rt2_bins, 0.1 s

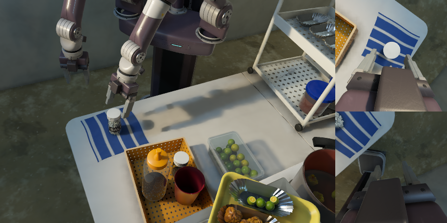R 437 -233 125, 0 0 -100, 34 -94 0, 60. L 508 -31 125, 30 -15 -94, -43 -90 0, 80. Camera 1142 304 907, -65 -15 -74, -33 94 9

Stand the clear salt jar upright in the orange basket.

0 128 128 128 128 128 128 92 132 126 117 128 128 128 38
